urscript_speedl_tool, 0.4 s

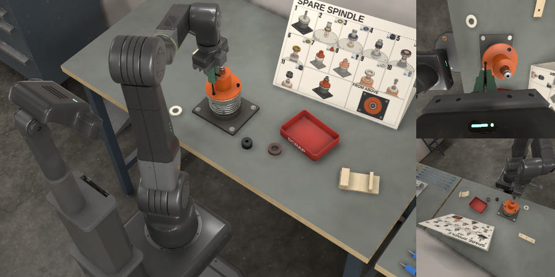R -84 1156 1141, 0 100 0, 58 0 81, 4. Base. Camera 1349, -7 78 62, 100 9 0

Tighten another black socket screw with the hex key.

speedl(in_tool([0.004, -0.007, 0.000, -0.01, 0.00, 1.90]), a=5)
rq_move(255)
set_base([0.000, 0.000, 0.000])
